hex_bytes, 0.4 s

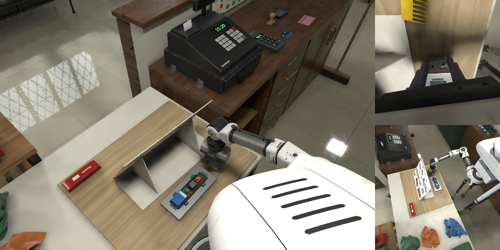R 105 954 620, 0 100 0, 85 0 -52, 45. Base. Camera 1004, 0 75 66, 100 0 0

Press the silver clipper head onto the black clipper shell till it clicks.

55A7716B37FE8019C1ADD800800800
